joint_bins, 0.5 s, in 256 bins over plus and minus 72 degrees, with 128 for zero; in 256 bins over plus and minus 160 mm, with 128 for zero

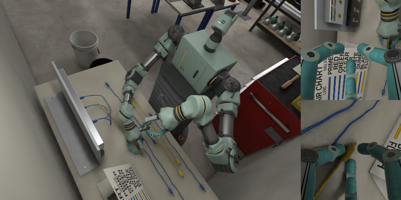R joints 47 1 -56 71 93 -71 33, 502 196 20, -3 78 -63, 85 34 39, 25, tips 0 -19 146, 18 11 147, -17 11 147. L joints 79 45 -43 124 118 -121 141, 511 179 341, 56 -31 -77, -76 -57 -32, 26, tips 0 21 146, 18 -10 147, -18 -11 147. Torso joints 362. Base. Camera 785 363 1018, -44 -35 -83, -81 55 20

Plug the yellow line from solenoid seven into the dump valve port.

128 128 128 128 128 128 127 50 128 130 128 126 127 128 130 127 128 128 128 128 128 128 128 128 46 128 128 128 128 128 128 128 128 128 128 128 128 128
